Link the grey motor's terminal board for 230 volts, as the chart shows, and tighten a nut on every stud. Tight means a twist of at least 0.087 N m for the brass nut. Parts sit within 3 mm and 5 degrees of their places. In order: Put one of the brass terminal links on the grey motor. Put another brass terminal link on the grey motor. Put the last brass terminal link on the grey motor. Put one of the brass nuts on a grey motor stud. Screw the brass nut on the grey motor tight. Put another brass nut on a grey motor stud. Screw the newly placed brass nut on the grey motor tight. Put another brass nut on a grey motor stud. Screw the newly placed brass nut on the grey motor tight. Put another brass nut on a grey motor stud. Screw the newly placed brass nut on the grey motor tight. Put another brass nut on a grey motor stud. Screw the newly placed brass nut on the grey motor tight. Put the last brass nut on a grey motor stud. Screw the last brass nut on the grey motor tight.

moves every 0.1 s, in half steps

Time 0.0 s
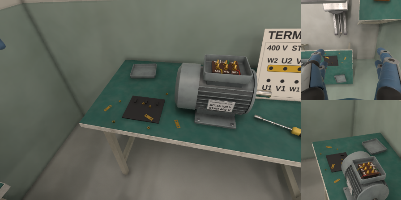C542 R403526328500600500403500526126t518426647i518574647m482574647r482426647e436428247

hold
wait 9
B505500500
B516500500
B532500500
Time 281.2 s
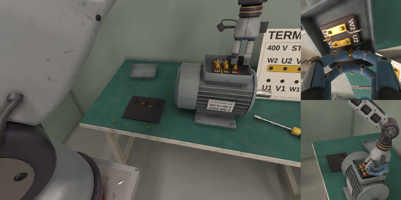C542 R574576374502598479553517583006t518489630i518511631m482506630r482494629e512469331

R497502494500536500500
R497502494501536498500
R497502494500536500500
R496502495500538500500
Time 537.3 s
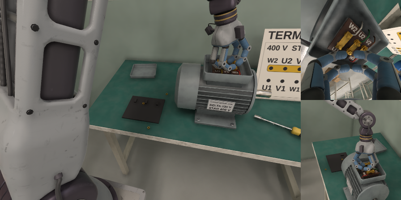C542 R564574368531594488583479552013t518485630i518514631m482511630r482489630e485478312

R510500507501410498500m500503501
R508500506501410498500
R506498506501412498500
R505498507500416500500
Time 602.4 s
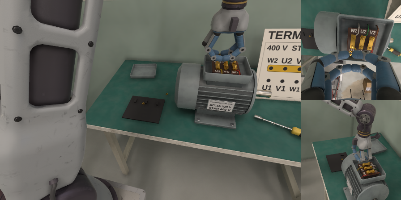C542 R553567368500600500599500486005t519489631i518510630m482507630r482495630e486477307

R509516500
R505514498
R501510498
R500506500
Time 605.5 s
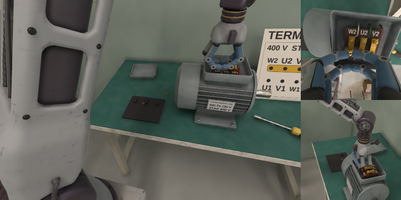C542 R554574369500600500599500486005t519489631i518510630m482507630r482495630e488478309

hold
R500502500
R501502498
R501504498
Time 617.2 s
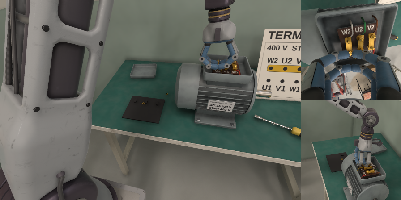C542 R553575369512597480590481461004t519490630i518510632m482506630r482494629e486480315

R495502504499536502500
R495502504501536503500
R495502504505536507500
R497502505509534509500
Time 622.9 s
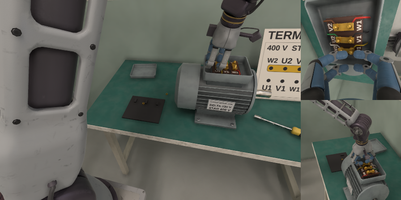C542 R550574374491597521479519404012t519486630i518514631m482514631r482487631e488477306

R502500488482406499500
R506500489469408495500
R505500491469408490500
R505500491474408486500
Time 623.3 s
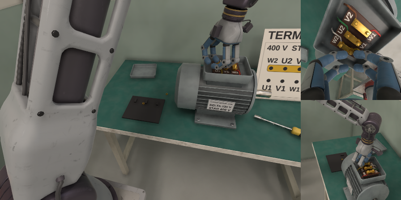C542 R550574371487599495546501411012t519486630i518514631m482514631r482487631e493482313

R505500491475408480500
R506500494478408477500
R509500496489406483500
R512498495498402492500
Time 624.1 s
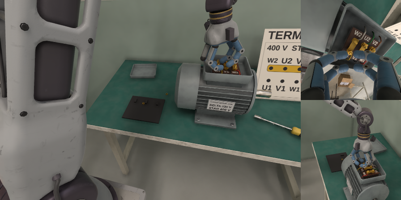C542 R556574369521598492593483533012t519486630i518514631m482514631r482487631e484477310

R511500506495412509500
R510502507494426508500
R506504506495452504500
R503508504498476504500
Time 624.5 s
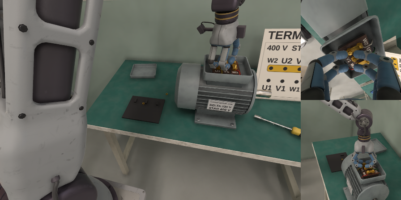C542 R558575371518598499564489576012t519486630i518514631m482514631r482487631e485477309

hold
R500502500500498500500
hold
hold
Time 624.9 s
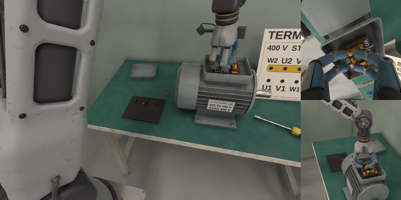C542 R558575371517598500561490579012t519486630i518514631m482514631r482487631e485477309

R501502498t500502500i500497500m500498500r500502500
R502502496t500505500i500495500m500495500r500505500
Ri500495500m500495500r500505500
Rt500504501i500494500m500495500r500505500
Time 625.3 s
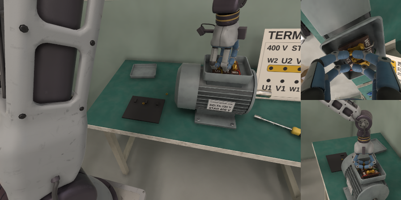C542 R558575371517598500561490579005t519490631i518511632m482509631r482491631e485477309

Rt500499500i500499499m500495500r500505500
Rt500500499i500497498m500498499r500501499
Rt500503497i500494496m500497497r500503497
Rm500496497r500504497
Rt500504498i500493497
hold
R498500499500502500500
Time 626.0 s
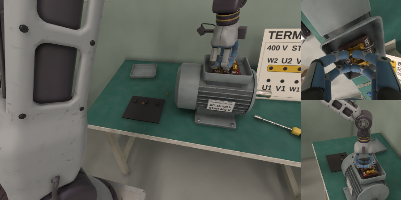C542 R558575371517598500561489578005t519490630i518510631m482506630r482494630e485477309

R498500499500510500500
R497500496501518498500
R496502495501528498500
R496502495502534496500
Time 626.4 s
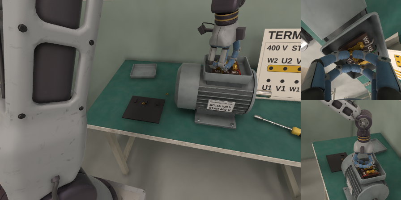C542 R558575370518598498573488567004t519490630i518511631m482506630r482494630e485477309

R496502495505536496500
R495502497506536494500
R495502497503536495500
R495502497501536494500
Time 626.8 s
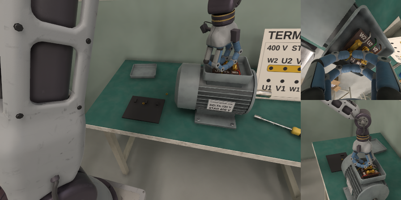C542 R557575369521598495588483545004t519490630i518511632m482506630r482494630e484477309

R495502497501538494500
R495502497502538496500
R494502499501538498500
R494502499500538500500
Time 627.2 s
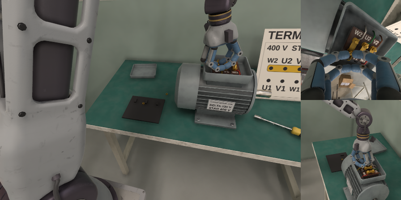C542 R555575369521597490596481519004t519490630i518511632m482506630r482494630e483477310

R496502500500538500500
R496502500500536500500
R496502500498536499500
R496502500497538501500
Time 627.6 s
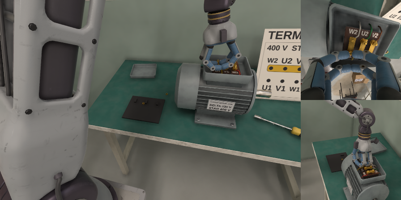C542 R554575369518597484598481492004t519490630i518511632m482506630r482494630e484478313

R496502500499538502500t500502499i500492495
R495502502500538500500
R495502502500538500500
R495502502500536500500
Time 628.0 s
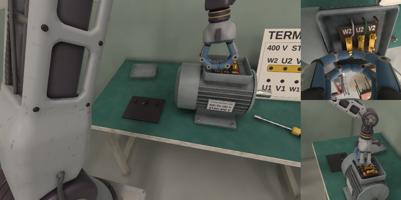C542 R553575369513597480592481465005t519490630i518510631m482506630r482494630e486480315

R496502503500536500500
R496502503499538502500
R496502503502538505500
R496502503507536508500
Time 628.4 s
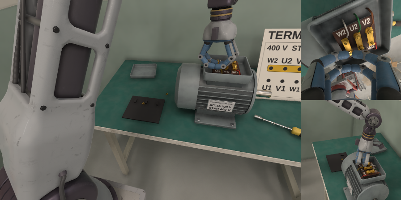C542 R552575370505598479579483441005t519490630i518510631m482506630r482494630e489482317

R496502503510534510500
R498502504511532513500
R498502504511532513500
R498502504512534511500
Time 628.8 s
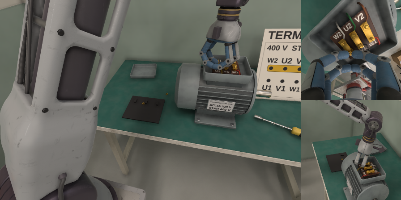C542 R551575370492599488563495422005t519489630i518510631m482506630r482494630e492483316

R497502505510536507500
R497502505507536504500
R497502505507536504500
R497502505511534506500
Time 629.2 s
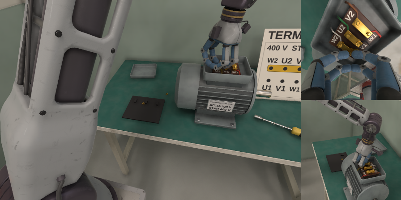C542 R550575371486599497539502408005t519489630i518510630m482506630r482494630e493482314

R498504504513534505500
R500504504516532504500
R500504504518532505500i500494497
R499504506516534504500
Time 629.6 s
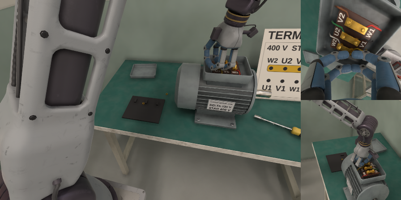C542 R550575372484598512515514402005t519489630i518510630m482506630r482494630e492480309

R499504506512534502500
R499504506507536499500
R499502506504536500500
R500502509502536501500
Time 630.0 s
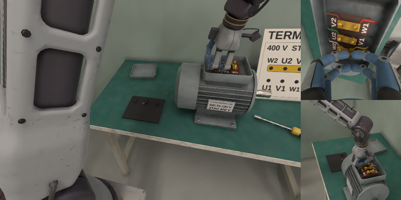C542 R550576374488597521489519403005t519489630i518510630m482506630r482494630e490478306

R500502509500538500500
R501502507500538500500
R501504507500536500500
R502504508500536500500
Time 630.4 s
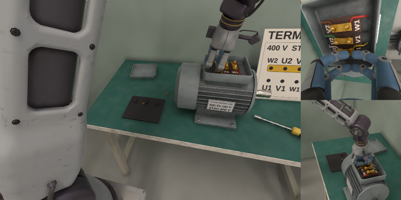C542 R550576375494597523462519409005t519489630i518510630m482506630r482494630e488477305

R502504508500536500500t500504498i500494499
R502504508500536500500
R502504508500532500500
R502504505500524500500
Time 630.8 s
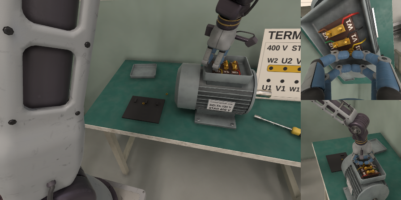C542 R551576376500597523441519422005t519490630i518511630m482506630r482494630e486476305

R501504503500512500500
R501504503
hold
hold
R500500500500500500500
hold
hold
hold
R500500500
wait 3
Rt500503498i500496498m500498499r500502499
Rt500501500i500499500m500499500r500501500
Rt500499500i500501500m500501500r500499500
hold
Rt500498500i500502500m500501500r500499500
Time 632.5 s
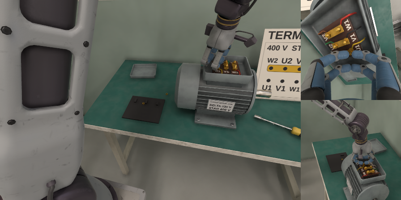C542 R551575376501597523438519424007t519488631i518511631m482508630r482492630e485476305

Rt500498500m500501500r500499500
Rt500496500i500504500m500503500r500497500
Rt500498500i500503500m500505500r500495500
hold
Rt500501500m500504501r500496501
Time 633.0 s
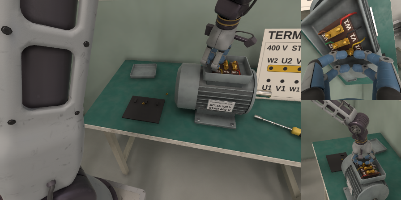C542 R551575376501597523438519424013t519485631i518514631m482512630r482488630e485476305

hold
R500496500500494500500i500499499
R500492500500480500500
R497494496500456500500
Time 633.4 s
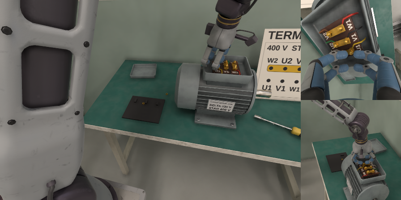C542 R551575376500597523443519420012t519486631i518514631m482514631r482486631e486476305

R496498491500434500500
R499500486500418500500
R499500486497408501500
R502500488482406499500
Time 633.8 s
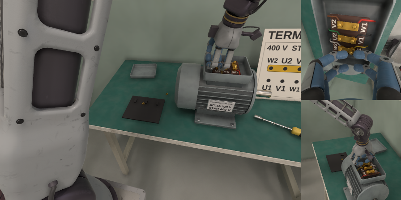C542 R550574374487597518496518402011t519486631i518514630m482514631r482486631e490478306

R503500490469408495500
R505500491467408489500
R505500491472406485500
R505500491475408480500
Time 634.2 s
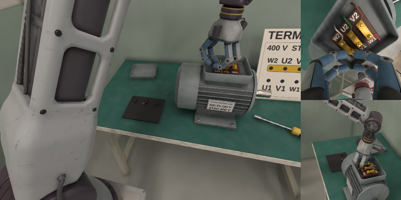C542 R551574370492599489561496421011t519486631i518514630m482514631r482486631e492482315

R506502492478408477500
R510500494488406484500
R513500493497404494500
R513500493500402500500
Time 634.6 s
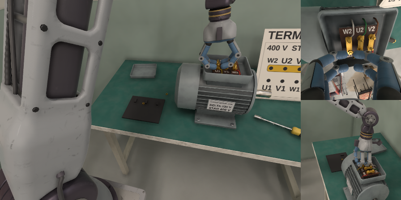C542 R554575369515597482596481479011t519486631i518514630m482514631r482486631e486479314

R513498498500400500500
R515500501498402504500
R516500504497404510500
R513502505494414511500
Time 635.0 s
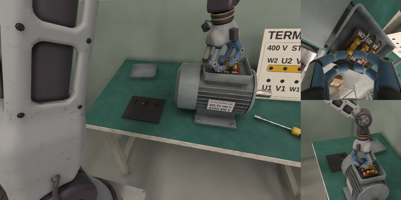C542 R557575369520598495586485549011t519486631i518514630m482514631r482486631e484477309

R511500506494428508500
R506504506495452504500
R501506503499476502500
R500504500500490500500
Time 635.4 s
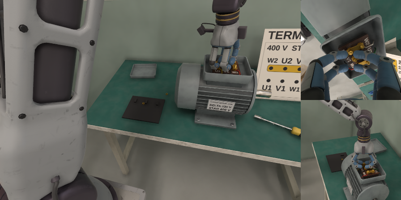C542 R558575370518598499562489578011t519486631i518514630m482514631r482486631e485477309

R500502500
hold
hold
Rt500502500i500498500m500498500r500502500
R501500503t500505500i500495500m500495500r500505500
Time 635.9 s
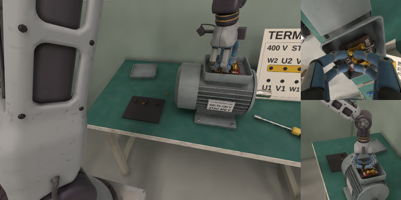C542 R558575370518598499561489579010t519487631i518513630m482513631r482487631e485477309

Rt500505500m500495500r500505500
Rt500504500i500495500m500495500r500505500
Rt500499500i500501500m500494500r500505500
Rt500500499i500498499m500499499r500501499
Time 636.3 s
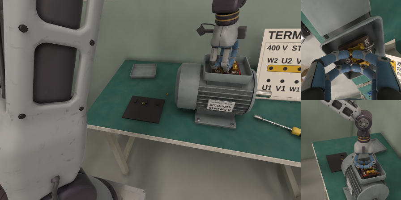C542 R558575371518598499561489579005t519489631i518510631m482507631r482493631e485477309

Rt500503497i500495497m500497497r500503497
Ri500494497m500497497r500504497
Rt500504498m500496497
hold
R500500500500502500500
R498500499500510500500
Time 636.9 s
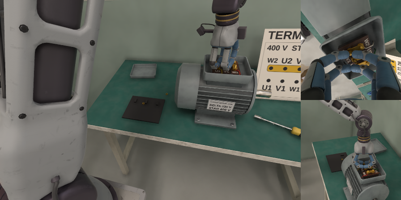C542 R558575371518598499562489578005t519490631i518510631m482506629r482494629e485477309

R498500499502518501500
R497500496503528499500
R496500495502534496500
R496500495503536495500
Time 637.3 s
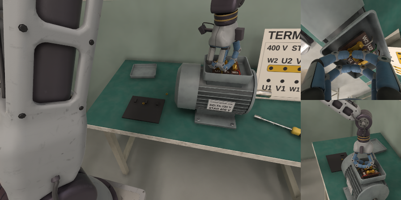C542 R557575370519598497577487563005t519490631i518510631m482506629r482494629e485477309

R495502497504536493500
R495502497504538493500
R495502497503538495500
R494502499502536496500
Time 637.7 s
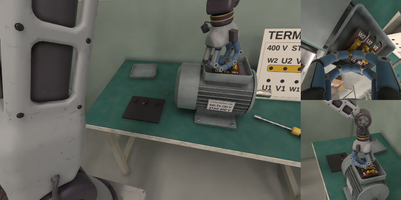C542 R556575369522597494591482539005t519490630i518510631m482506629r482494629e483477310

R496502500502536496500
R496500500501538498500
R496500500500538500500t500503499i500493496
R496500500500536500500
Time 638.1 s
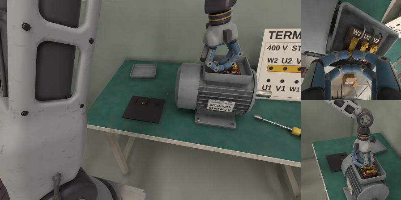C542 R555575369520597488597481512005t519490630i518510631m482506629r482494629e484477311

R496502500500536500500
R495502502500538500500
R495502502500538500500
R495502502500538500500
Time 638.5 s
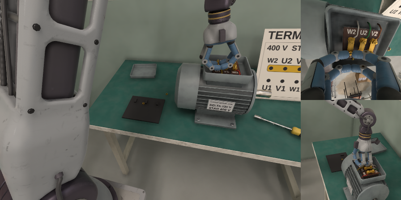C542 R554575369516597484597481485005t519490630i518510631m482506629r482494629e485479313

R495502502500536500500
R496502503500536500500
R495502504499538502500
R495502504499538502500
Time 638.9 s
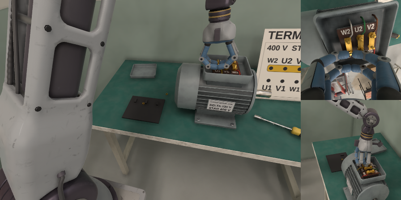C542 R553575369511597479589481458005t519490630i518510631m482506629r482494629e487481316

R496502503500536500500
R498502504503536504500
R498502504505536507500
R498502504508534511500
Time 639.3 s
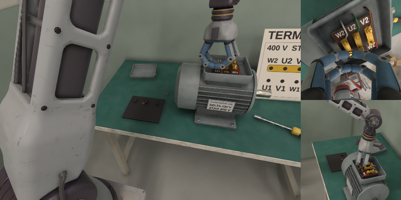C542 R552575370502598480575485436005t519490631i518510631m482506629r482494629e489482317

R498502504511532513500
R498502504514534512500
R498504504512534511500
R498504504510534507500
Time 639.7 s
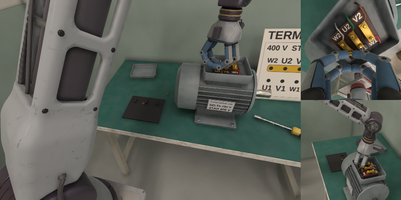C542 R551575371490599490557497418005t519490631i518510630m482506629r482494629e492483315

R497504505506536506500
R497504505509536505500
R498504504511534506500
R498504504513534505500
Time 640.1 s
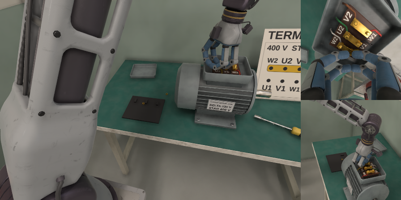C542 R550576372485599500534505406005t519490631i518510630m482506629r482494629e493482313

R498504504515534506500
R498504504518532505500
R498504504516532504500
R497504505511534501500
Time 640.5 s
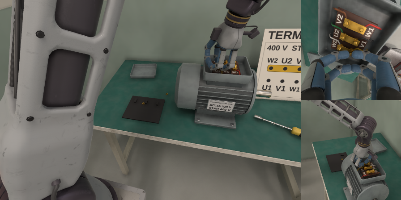C542 R550576373485598515509517402005t519489631i518510630m482506629r482494629e492480308

R497504505506536501500
R499504506504538500500
R498504508502538501500
R498502508500536500500
